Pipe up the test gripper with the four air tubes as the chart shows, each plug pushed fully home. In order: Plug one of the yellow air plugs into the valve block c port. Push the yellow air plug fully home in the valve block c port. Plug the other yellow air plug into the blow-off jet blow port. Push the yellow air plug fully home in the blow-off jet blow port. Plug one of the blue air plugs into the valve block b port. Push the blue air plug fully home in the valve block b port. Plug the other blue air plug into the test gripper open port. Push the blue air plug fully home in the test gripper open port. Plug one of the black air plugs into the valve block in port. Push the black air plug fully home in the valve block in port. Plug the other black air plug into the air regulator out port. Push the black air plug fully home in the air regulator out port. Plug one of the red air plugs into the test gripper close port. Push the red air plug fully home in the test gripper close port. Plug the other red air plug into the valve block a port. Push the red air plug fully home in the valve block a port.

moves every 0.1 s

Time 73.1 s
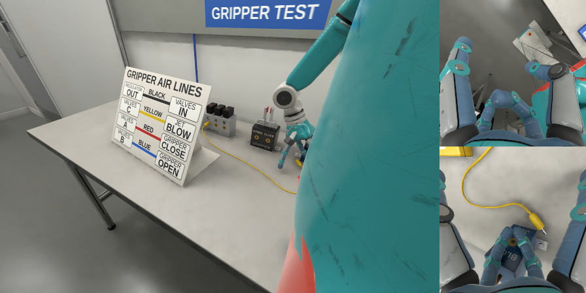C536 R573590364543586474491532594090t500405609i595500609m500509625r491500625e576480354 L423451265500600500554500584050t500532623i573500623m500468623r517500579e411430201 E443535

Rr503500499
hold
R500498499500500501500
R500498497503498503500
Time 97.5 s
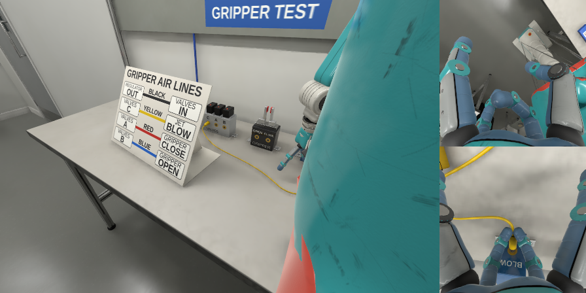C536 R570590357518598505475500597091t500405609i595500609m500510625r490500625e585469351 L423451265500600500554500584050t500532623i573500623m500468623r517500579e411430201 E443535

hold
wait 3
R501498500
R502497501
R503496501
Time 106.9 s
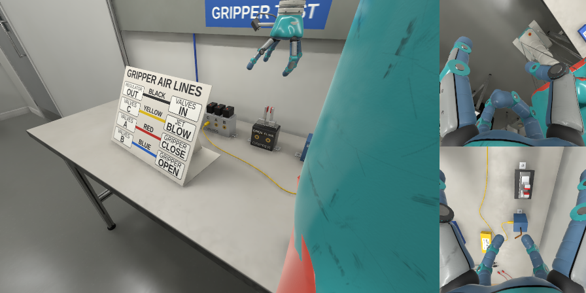C536 R544529388500600500597500524109t500405609i595500609m500528623r472500623e589442341 L423451265500600500554500584050t500532623i573500623m500468623r517500579e411430201 E443535

hold
hold
hold
B504500500
B511500500
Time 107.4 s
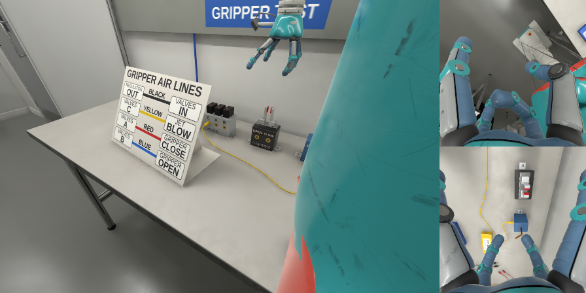C535 R544529388500600500597500524109t500405609i595500609m500528623r472500623e588442342 L423451265500600500554500584050t500532623i573500623m500468623r517500579e411430201 E443535

B518500500
R498499502500500500500 B525500500
B532500501
B540500501
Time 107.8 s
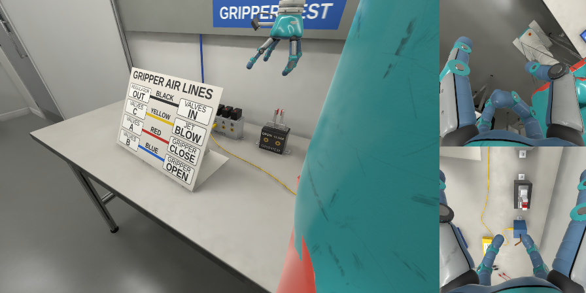C536 R544529388500600500597500524109t500405609i595500609m500528623r472500623e589442341 L423451265500600500554500584050t500532623i573500623m500468623r517500579e411430201 E443535

B546500501
B551500501
B556500502
B562500502
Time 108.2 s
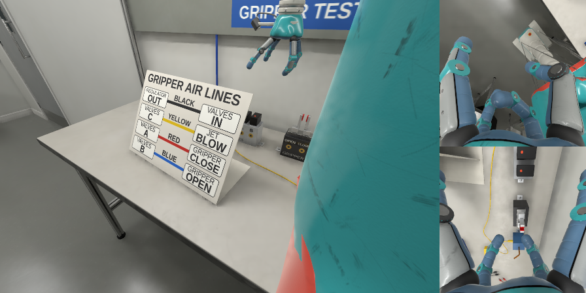C536 R544529388500600500597500524109t500405609i595500609m500528623r472500623e589442341 L423451265500600500554500584050t500532623i573500623m500468623r517500579e411430201 E443535

B566500502
R499499500 B568501503
B570501503
B572501500
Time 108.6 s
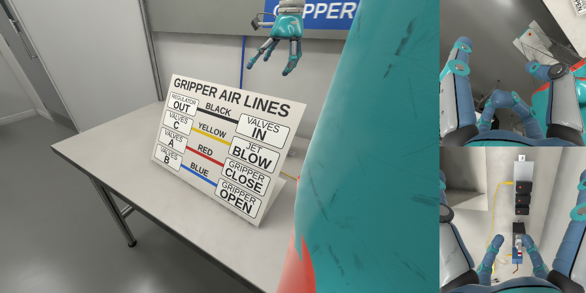C536 R544529388500600500597500524109t500405609i595500609m500528623r472500623e589442341 L423451265500600500554500584050t500532623i573500623m500468623r517500579e411430201 E443535

B572501499
B572501499
B570500499
B568500498
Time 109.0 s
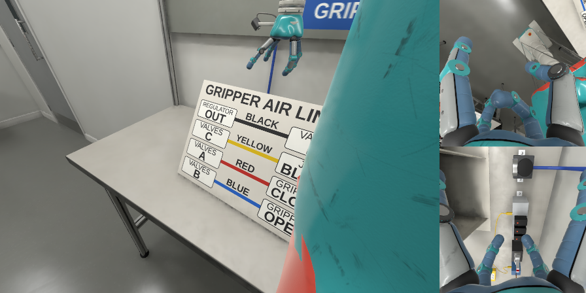C536 R544529388500600500597500524109t500405609i595500609m500528623r472500623e589442341 L423451265500600500554500584050t500532623i573500623m500468623r517500579e411430201 E443535

B565500499
B560500499
B556500499
B552500500
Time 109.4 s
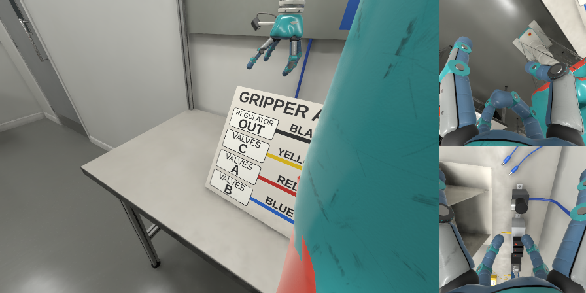C536 R544529388500600500597500524109t500405609i595500609m500528623r472500623e589442341 L423451265500600500555500584050t500532623i573500623m500468623r517500579e411430201 E443535

B546500500
B539500500
B532500500
B525500500
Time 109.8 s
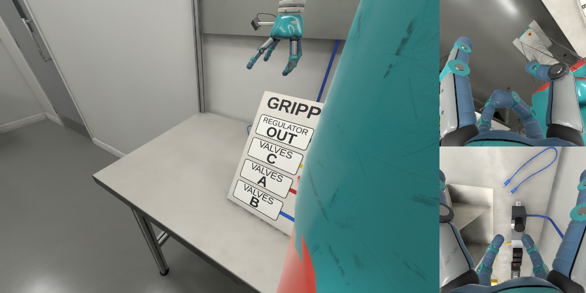C536 R545529388500600500597500524109t500405609i595500609m500528623r472500623e590442341 L423451265500600500554500584050t500532623i573500623m500468623r517500579e412430201 E443535

B518500500
B510500500
hold
hold
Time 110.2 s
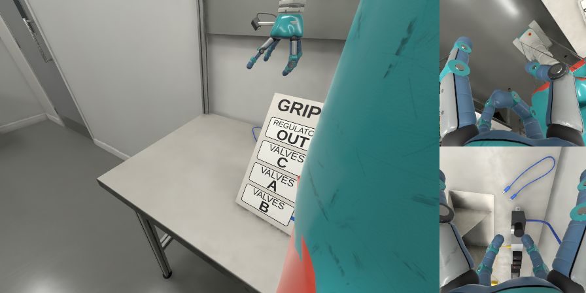C536 R545529388500600500597500524109t500405609i595500609m500528623r472500623e590442341 L423451265500600500555500584050t500532623i573500623m500468623r517500579e412430201 E443535

hold
hold
hold
hold
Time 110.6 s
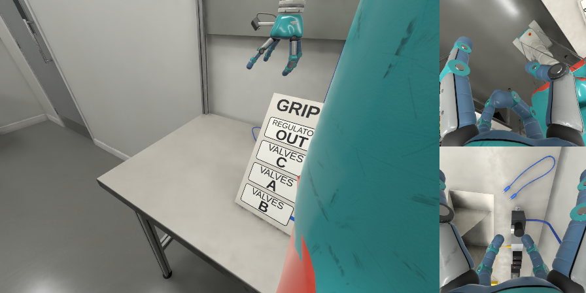C536 R544529388500600500597500524109t500405609i595500609m500528623r472500623e589442341 L423451265500600500555500584050t500532623i573500623m500468623r517500579e411430201 E443535

hold
hold
hold
hold
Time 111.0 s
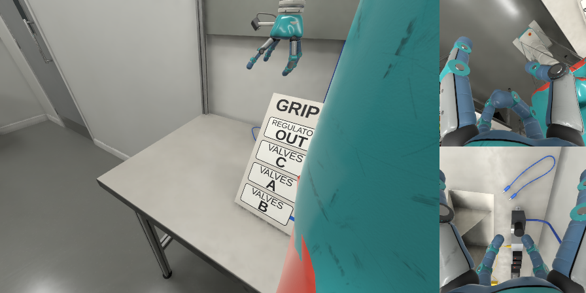C536 R544529388500600500597500524109t500405609i595500609m500528623r472500623e589442341 L423451265500600500554500584050t500532623i573500623m500468623r517500579e411430201 E443535

R501506500500504500500 L500499500
R503514500499508499500
R504523501498512499500
R505529501498514499500
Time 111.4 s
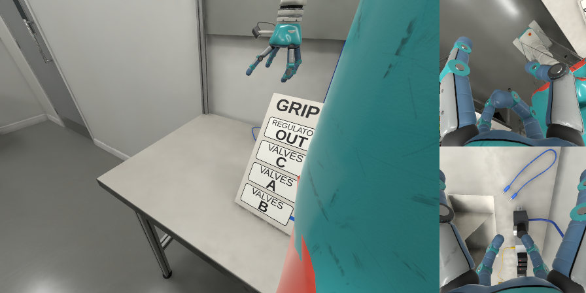C536 R545535388501600498599500513109t500405609i595500609m500528623r472500623e588445343 L423451265500600500554500584050t500532623i573500623m500468623r517500579e411430201 E443535

R506532501498515498500
R506532501499516498500
R506533501499516498500 L501498499
R505533502499515499500
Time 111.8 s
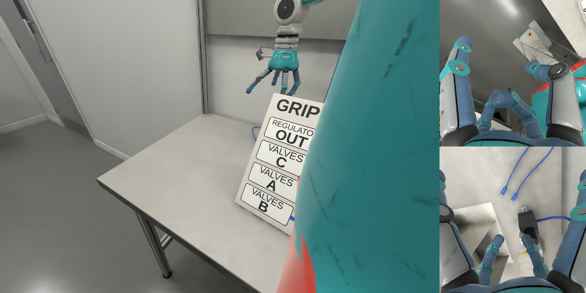C536 R548550389503600495599497490109t500405609i595500609m500528623r472500623e585453348 L423451265500600500554500584050t500532623i573500623m500468623r517500579e411430201 E443535

R505534502498515499500
R505535501498515498500
R505536499499515498500
R504536499499514499500
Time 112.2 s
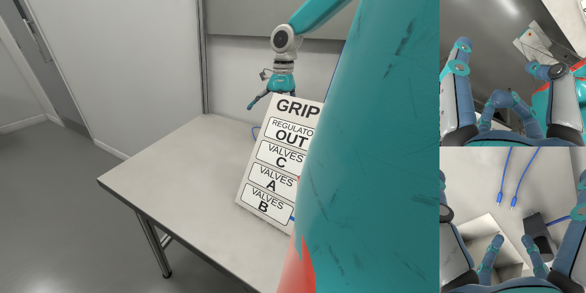C536 R550566389504600492594494468109t500405609i595500609m500528623r472500623e582464352 L423451265500600500554500584050t500532623i573500623m500468623r517500579e411430201 E443535

R505537498498512499500
R505537498498511499500
R504537499499510499500
R503537500499509500500
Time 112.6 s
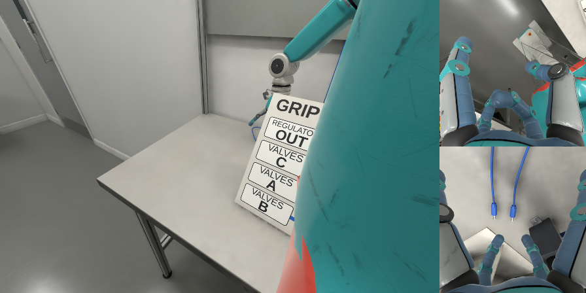C536 R551583389503599488587491452109t500405609i595500609m500528623r472500623e578477354 L423451265500600500554500584050t500532623i573500623m500468623r517500579e411430201 E443535

R503531500499507500500
R502521500499505500500
R501510500500503500500
hold
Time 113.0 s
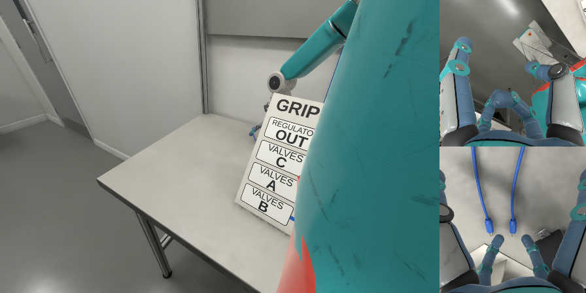C536 R552594389502599486583490445109t500405609i595500609m500528623r472500623e575487354 L423451265500600500554500584050t500532623i573500623m500468623r517500579e411430201 E443535

hold
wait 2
R500498500
R499498500
hold
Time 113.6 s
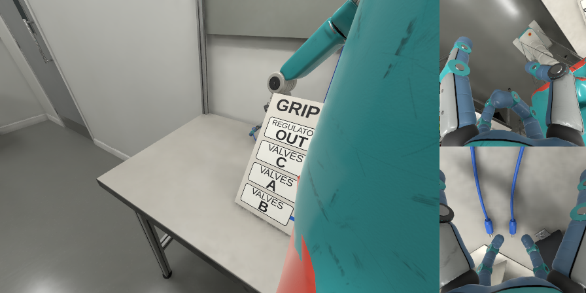C536 R552594389502599487583491445109t500405609i595500609m500528623r472500623e575487354 L423451265500600500554500584050t500532623i573500623m500468623r517500579e411430201 E443535

R500498500
hold
hold
R501502500
R501506500
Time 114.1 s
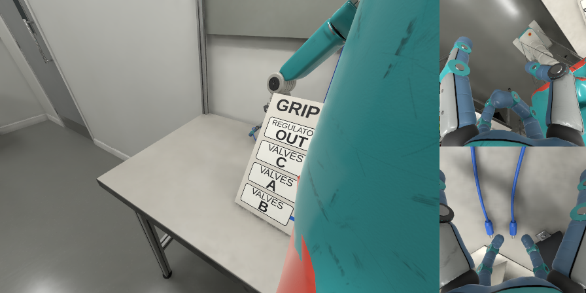C536 R552595389502599487583491445109t500405609i595500609m500528623r472500623e575487354 L423451265500600500554500584050t500532623i573500623m500468623r517500579e411430201 E443535

R502508500500501500500
R502508501
R501509501
R500508499e493507500
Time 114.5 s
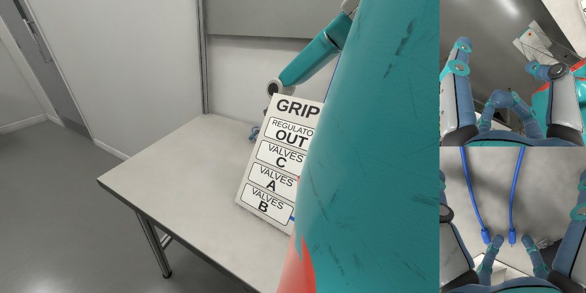C536 R552599389502599486582490444109t500405609i595500609m500528623r472500623e573492353 L423451265500600500555500584050t500532623i573500623m500468623r517500579e411430201 E443535

R500504499
R500500500
hold
hold
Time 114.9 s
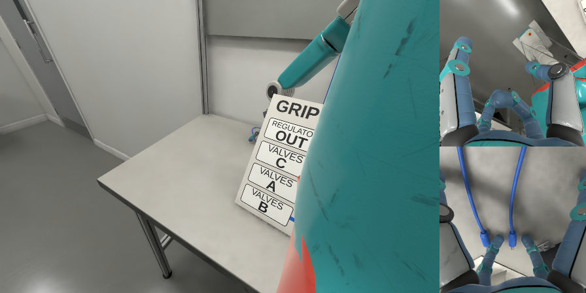C536 R552600389502599487582491444109t500405609i595500609m500528623r472500623e572493353 L423452265500600500554500584050t500532623i573500623m500468623r517500579e411430201 E443535

Rm500493501r498500500
Rm500494501r507500500
Rm500493501r506500501
Rm500494501
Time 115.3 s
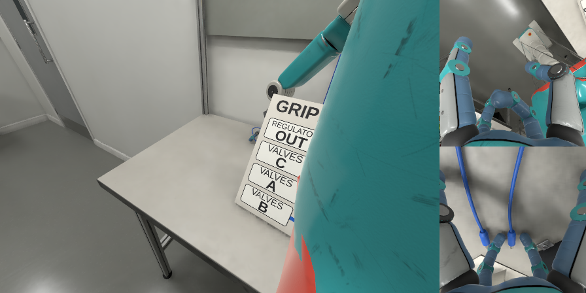C536 R552600389503599487582490444105t500405609i595500609m500524625r476500624e572493353 L423452265500600500554500584050t500532623i573500623m500468623r517500579e411430201 E443535

Rm500494501r506500501
Rm500494501r506500501
Rm500494501r506500501
Rm500494501r506500501
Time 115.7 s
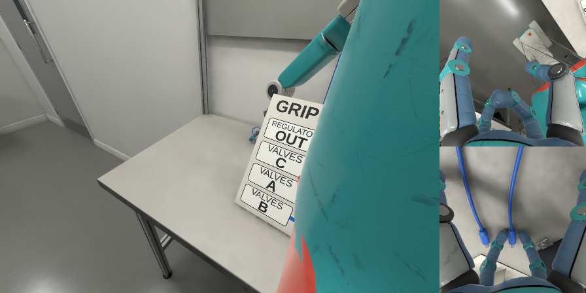C535 R553600389503599486582490444103t500405609i595500609m500522627r481500625e572492354 L423452265500600500554500584050t500532623i573500623m500468623r517500579e411430201 E443535

Rr507500500
Rm500493500r508500498
Rm500492499r509500497
Rr507500498
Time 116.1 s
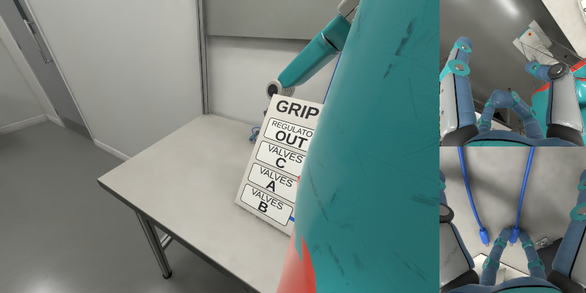C535 R553599389503599486582489444102t500405609i595500609m500521628r489500624e572492354 L423452265500600500554500584050t500532623i573500623m500468623r517500579e411430201 E443535

Rr509500497
Rr509500497
Rr509500496
Rr507500497
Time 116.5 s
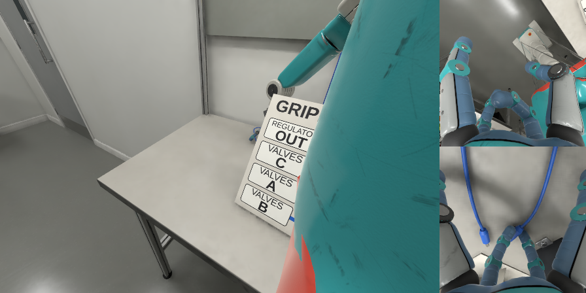C535 R553599390503599486582489444103t500405609i595500609m500522628r497500622e572492354 L423452265500600500554500584050t500532623i573500623m500468623r517500579e411430201 E443535

Rr503500499
Rr498500501
Rr491500503
hold
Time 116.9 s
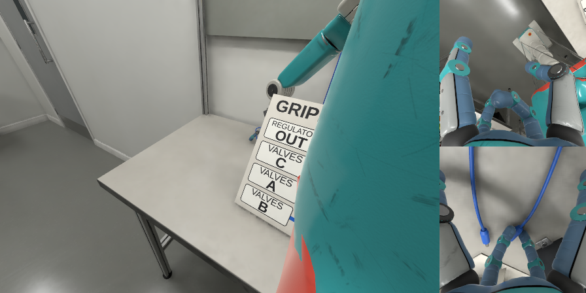C535 R553599390503599486582489444103t500405609i595500609m500522628r495500622e572492354 L423452265500600500554500584050t500532623i573500623m500468623r517500579e411430201 E443535

Rr492500502
Rr492500502
Rr494500502
Rr498500501
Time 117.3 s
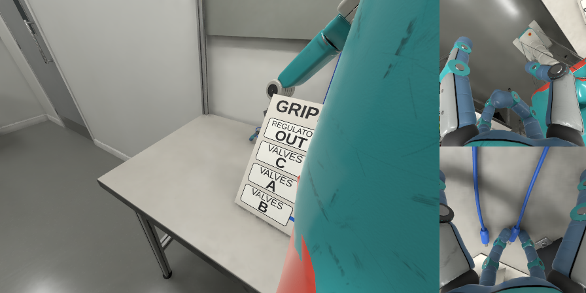C535 R553599389503599486582489444102t500405609i595500609m500521628r487500625e572492354 L423452265500600500554500584050t500532623i573500623m500468623r517500579e411430201 E443535

Rr504500500
Rr506500499
Rr509500497
R498503501r511500496
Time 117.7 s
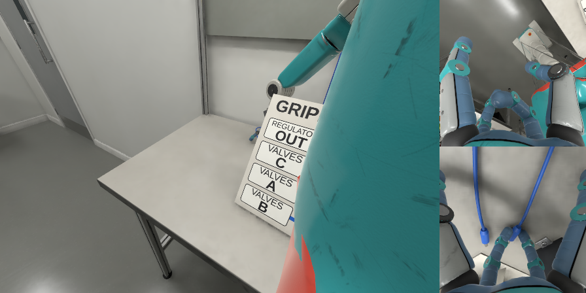C535 R553599389503599486582489444102t500405609i595500609m500521628r492500624e572492354 L423452265500600500554500584050t500532623i573500623m500468623r517500579e411430201 E443535

R498501501r512500494
R499498500
R499496500r505500496
R500493500r497500500
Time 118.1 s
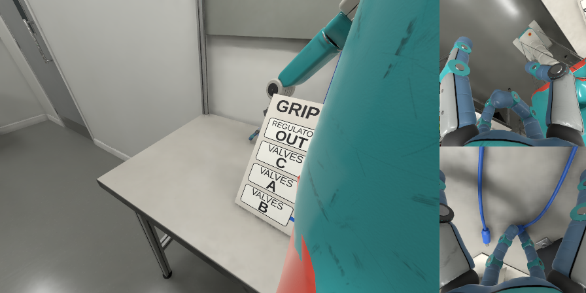C536 R552599389503599486582490444102t500405609i595500609m500521629r502500619e572491353 L423452265500600500554500584050t500532623i573500623m500468623r517500579e411430201 E443535

R500489500r492500503
R501490500m500492499r489500505
R501494500r487500507
Rr487500506
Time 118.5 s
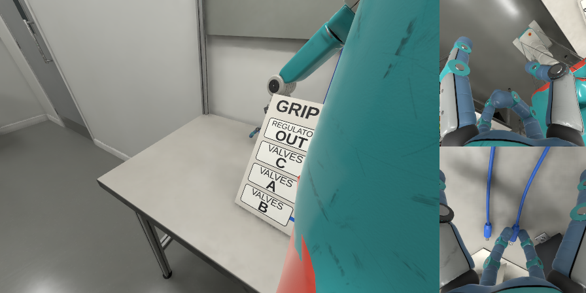C536 R552596389502599487583491444100t500405609i595500609m500519629r489500625e573489354 L423452265500600500554500584050t500532623i573500623m500468623r517500579e411430201 E443535

R500498499r490500504
hold
Rr508500497
Rr510500496
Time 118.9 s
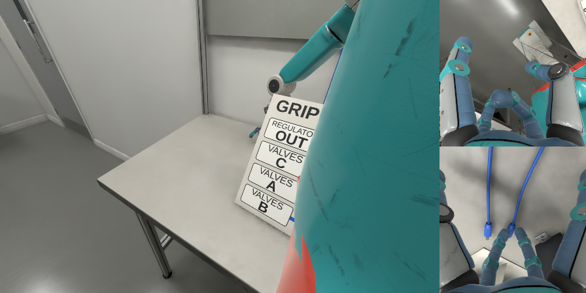C536 R552596389502599487582491444094t500405609i595500609m500513628r487500626e574488354 L423452265500600500555500584050t500532623i573500623m500468623r517500579e411430201 E443535

hold
hold
hold
hold
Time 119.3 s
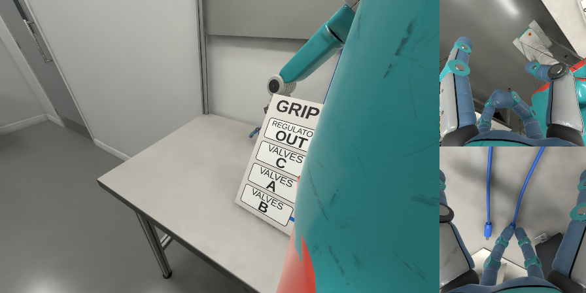C536 R552596389502599487582491444094t500405609i595500609m500513628r493500623e574488354 L423452265500600500554500584050t500532623i573500623m500468623r517500579e411430201 E443535

hold
hold
hold
Rm500506500r494500500
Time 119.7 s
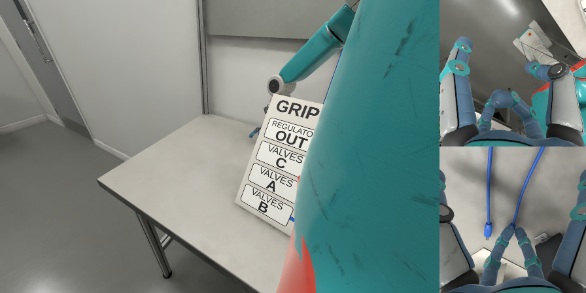C536 R552596389502599487582491444094t500405609i595500609m500513628r493500623e574488354 L423452265500600500554500584050t500532623i573500623m500468623r517500579e411430201 E443535

hold
Rm500506500r494500500
Rm500506500r494500500
Rm500506500r494500500
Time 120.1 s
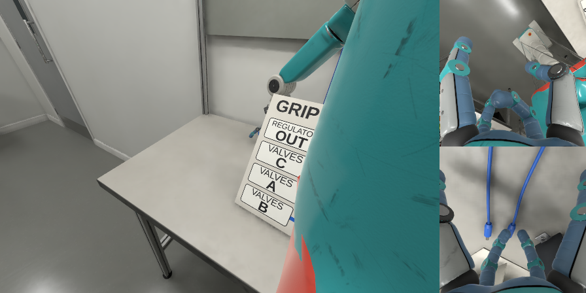C536 R552596389502599487582491444101t500405609i595500609m500520627r486500623e574488354 L423452265500600500554500584050t500532623i573500623m500468623r517500579e411430201 E443535

Rm500506500r494500500
Rm500506499r494500499
Rm500506499r493500500
Rm500506499r492500500
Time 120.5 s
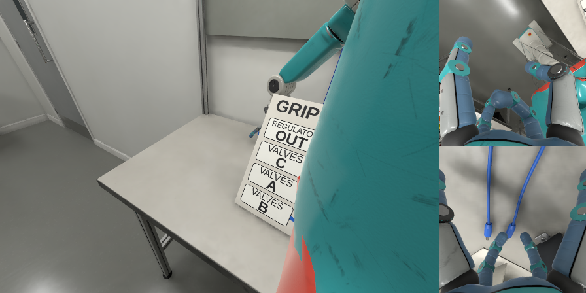C536 R552596389502599487582491444107t500405609i595500609m500527627r479500622e574489354 L423452265500600500554500584050t500532623i573500623m500468623r517500579e411430201 E443535

Rm500506499r492500501
Rm500504499
Rm500501498
R501498500500501500500m500499498
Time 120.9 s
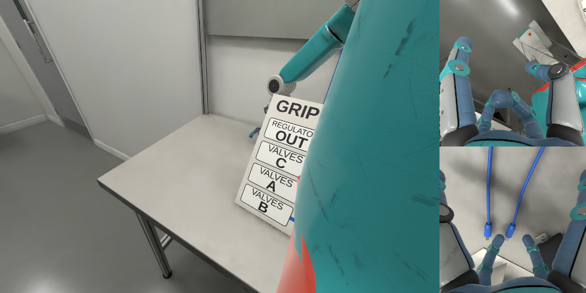C536 R552596389502599487582491444111t500405609i595500609m500530625r473500623e574489354 L423452265500600500554500584050t500532623i573500623m500468623r517500579e411430201 E443535

R501498500500504500500m500498498
R502498500500507500500
R502499500500510500500m500499499
R502500500500512500500
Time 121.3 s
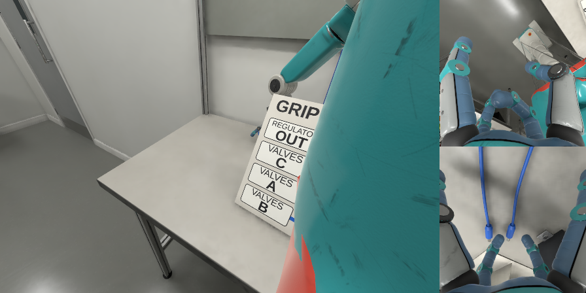C536 R553596389501599486575490435109t500405609i595500609m500528623r472500623e574489354 L423452265500600500554500584050t500532623i573500623m500468623r517500579e411430201 E443535

R501501500500512500500
R501502500500511500500
R501504499500509500500
R501505499500506500500
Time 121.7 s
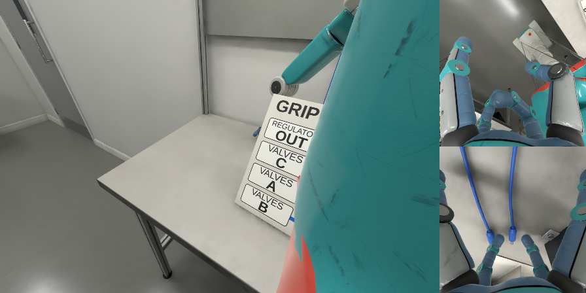C536 R553598389499599486564490424109t500405609i595500609m500528623r472500623e574490353 L423452265500600500554500584050t500532623i573500623m500468623r517500579e411430201 E443535

R500506500500504500500
R500505500500503500500
hold
hold
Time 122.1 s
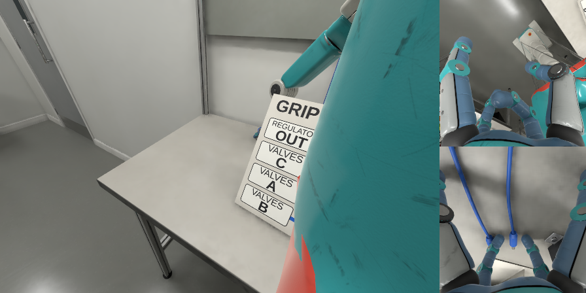C536 R553600390498599486562490422109t500405609i595500609m500528623r472500623e573492353 L423452265500600500554500584050t500532623i573500623m500468623r517500579e411430201 E443535

hold
Rm500494501r506500501
hold
Rm500493501r507500501
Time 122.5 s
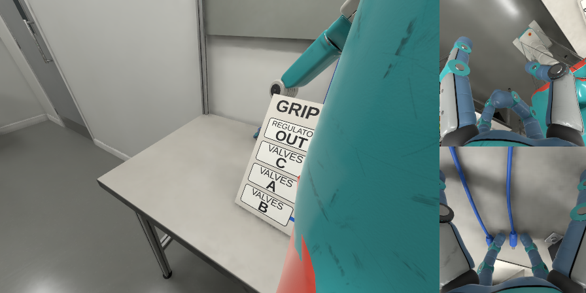C536 R553600390498599486562490422105t500405609i595500609m500524624r477500624e573492353 L423452265500600500554500584050t500532623i573500623m500468623r517500579e411430201 E443535

Rm500492499r508500499
hold
hold
hold
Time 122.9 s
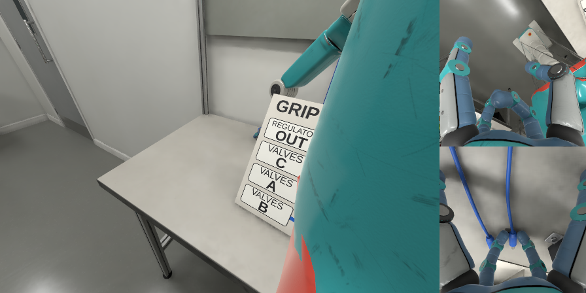C536 R553600390498599486562490422098t500405609i595500609m500518623r483500623e573492353 L423452265500600500554500584050t500532623i573500623m500468623r517500579e411430201 E443535

hold
hold
R501499500
R500500500
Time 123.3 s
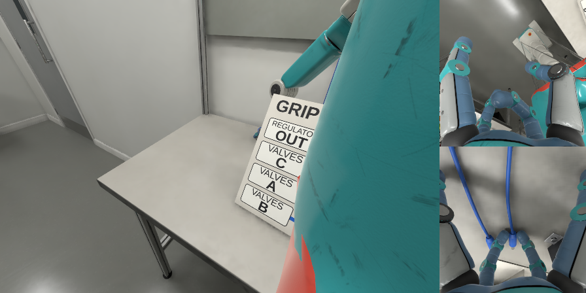C536 R553600390498599486562490422098t500405609i595500609m500517623r483500623e573493353 L423452265500600500554500584050t500532623i573500623m500468623r517500579e411430201 E443535

R500500499
Rm500499500
hold
Rm500498501r499500501
